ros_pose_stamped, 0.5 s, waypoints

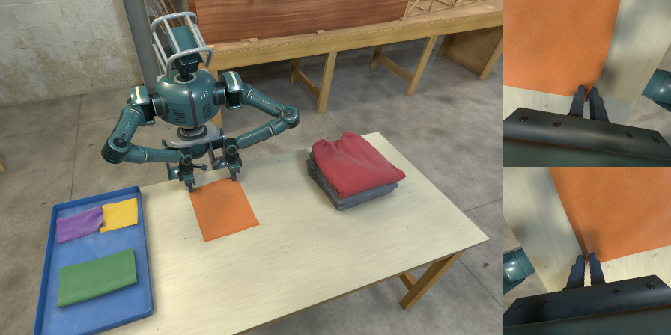R 286 -90 813, 4 0 -100, 100 1 4, 11. L 283 132 813, 3 0 -100, -100 1 -3, 11. Base. Camera 1325 -137 1938, -67 24 -70, 33 94 0
right_pose: {position: {x: 0.2855, y: -0.0896, z: 0.8133}, orientation: {x: 0.705, y: 0.709, z: 0.011, w: 0.014}}
right_gripper: {position: 0.0108}
left_pose: {position: {x: 0.2826, y: 0.1321, z: 0.8133}, orientation: {x: -0.704, y: 0.710, z: -0.011, w: 0.011}}
left_gripper: {position: 0.0114}
base: {forward: 0.0000, left: 0.0000, turn_left: 0.000}

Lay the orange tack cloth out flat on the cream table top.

right_pose: {position: {x: 0.2906, y: -0.0902, z: 0.8108}, orientation: {x: 0.706, y: 0.708, z: 0.009, w: 0.016}}
right_gripper: {position: 0.0026}
left_pose: {position: {x: 0.2884, y: 0.1332, z: 0.8109}, orientation: {x: -0.704, y: 0.710, z: -0.009, w: 0.010}}
left_gripper: {position: 0.0059}
